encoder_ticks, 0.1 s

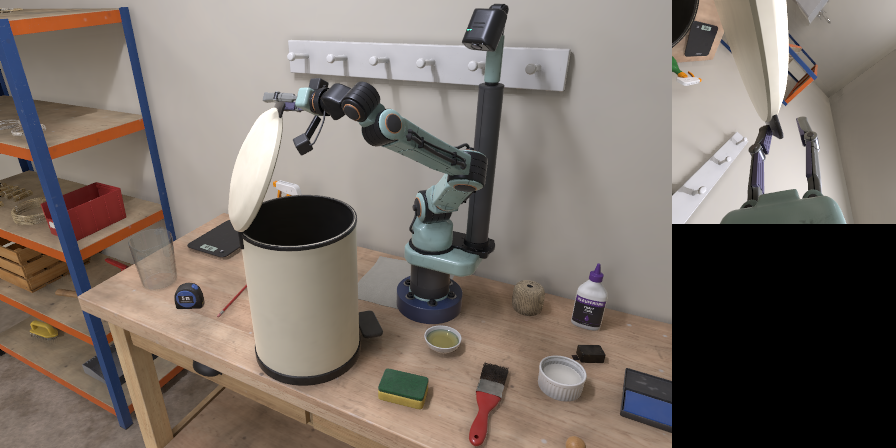R joints -41 55 -108 66 29 70 58, 322 -187 594, -24 -96 -14, 82 -28 51, 33. Camera 1059 380 806, -76 -47 -45, -51 86 -4
1581,2668,818,2803,2380,2843,2705,33

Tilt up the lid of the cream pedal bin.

1711,2607,896,2632,2287,2896,2668,33
